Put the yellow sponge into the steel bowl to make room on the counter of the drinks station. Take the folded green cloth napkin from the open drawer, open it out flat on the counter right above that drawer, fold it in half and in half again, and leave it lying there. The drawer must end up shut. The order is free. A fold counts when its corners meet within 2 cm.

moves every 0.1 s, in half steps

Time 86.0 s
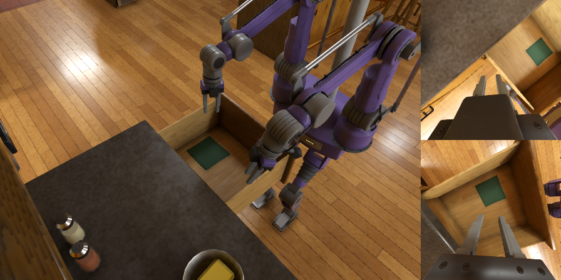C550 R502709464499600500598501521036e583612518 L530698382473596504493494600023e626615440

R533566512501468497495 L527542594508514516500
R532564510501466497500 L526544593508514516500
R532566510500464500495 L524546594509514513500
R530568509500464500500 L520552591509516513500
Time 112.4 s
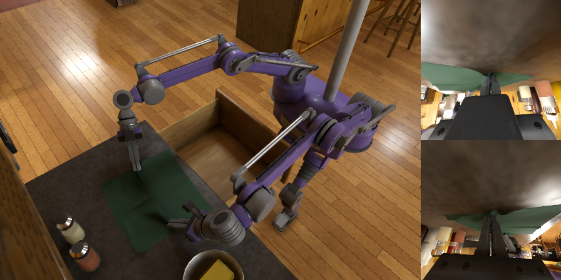C550 R436719401517571432597500524001e518663488 L469719352433566534455500411002e586668401

R497484506508500503500 L499484503496498493500
R498456514516500505500 L501456511492498489500
R504428521518500509500 L503426523486500487500
R508414525518500513500 L506412529483500489500
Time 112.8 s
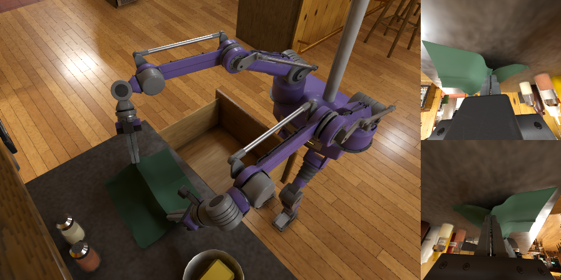C550 R436708404514579440597502524001e520660488 L469708355439574529455497411002e586662404

R509412531519502515500 L507410535482498487500
R510420540518500513500 L510420545485498485500
R513438559516496505500 L517440568495494482500
R515460576512492496500 L524460589506490481500
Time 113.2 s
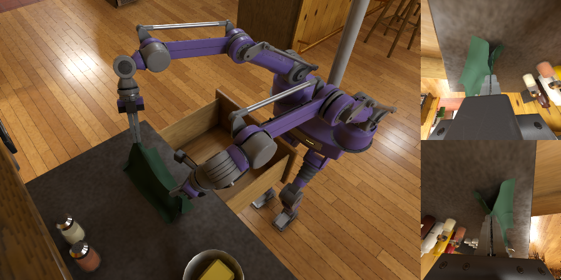C550 R439693415509587451596505526001e524650490 L473693367447582521458496410002e588649413

R518476586507490492500 L530476601507490487500
R518486587505488493500 L534488604504490495500
R519490589503488496500 L537492605502490499500
R519492589502490499500 L534492604500490500500
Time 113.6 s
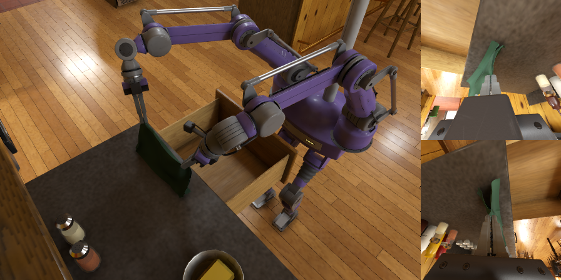C550 R443689434516587454594500534001e528641498 L480690389449584519465500406002e600630427

R518492590500490500500 L534490604499490498500
R517492588500488500500 L534490604499490498500
R517492588502488499500 L533492602502490499500
R518496586502490499500 L532498601502490499500
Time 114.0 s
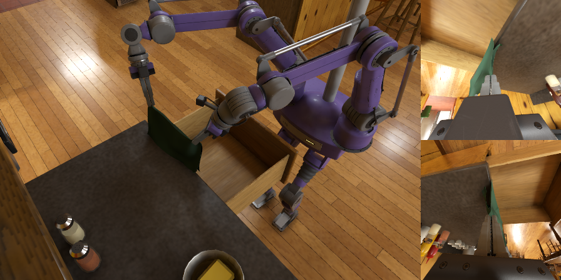C550 R447688453520588456591500542001e534633505 L488688412448584515472500404002e614619439

R516520578502490499500 L528522589500490500500
R510550562500492500500 L521550570500492500500
R494574523 L499574528
R475584482502498499500 L475584482
